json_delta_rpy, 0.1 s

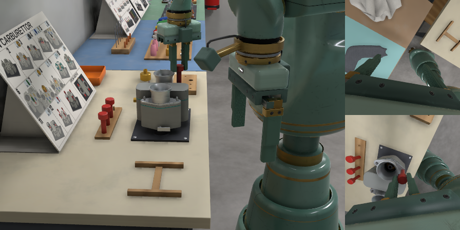R 310 -151 151, 0 0 -100, -96 -27 0, 23. L 335 430 222, 0 0 -100, 0 -100 0, 110. Base. Camera 590 1008 529, -20 -89 -40, -98 22 -1

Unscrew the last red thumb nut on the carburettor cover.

{"right": {"rotation": {"roll": 0.0, "pitch": 0.0, "yaw": 11.7}, "grip": 0.15}}
